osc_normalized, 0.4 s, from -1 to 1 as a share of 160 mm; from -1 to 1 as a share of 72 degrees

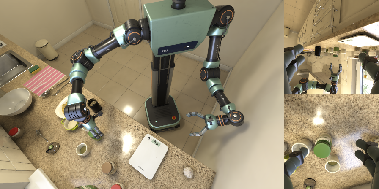R 420 -554 1099, -1 0 -100, 90 44 -1, 90, tips 0 -54 145, 12 53 146, -12 53 147. L 490 7 1024, -22 -84 -50, 97 -23 -4, 104, tips 0 61 146, 12 -60 147, -12 -60 147. Camera 712 -279 1815, -54 4 -84, 18 98 -8

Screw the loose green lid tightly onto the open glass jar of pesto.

done
